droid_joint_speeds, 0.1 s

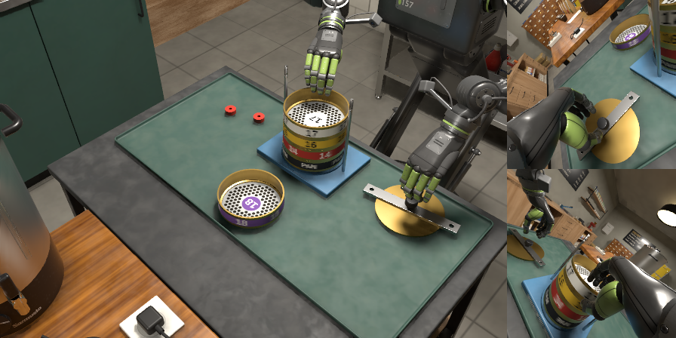R joints 96 43 -107 136 15 -59 87, 440 -22 164, 42 24 -87, 72 49 49, 34, tips 15 23 124, 21 71 125, 4 71 125, -13 71 122, -27 74 109. L joints 50 63 -49 117 52 -73 42, 488 281 90, 0 0 -100, -100 8 0, 34, tips 15 -22 124, 21 -71 125, 4 -71 125, -13 -72 122, -27 -74 109. Torso joints 408. Camera 1241 614 899, -47 -54 -70, -73 68 -3

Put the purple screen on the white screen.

[0.43, 0.60, 0.04, 0.12, 0.56, 0.53, -0.44, 0.65, 0.000, 0.000, 0.000, 0.000, 0.000, 0.000, 0.000, 0.000, 0.000, 0.000, 0.000, 0.000, 0.000, 0.000, 0.000, 0.00, 0.00, 0.00, 0.00, 0.00, 0.00, 0.00, 0.65, 0.000, 0.000, 0.000, 0.000, 0.000, 0.000, 0.000, 0.000, 0.000, 0.000, 0.000, 0.000, 0.000, 0.000, 0.000, 0.000]
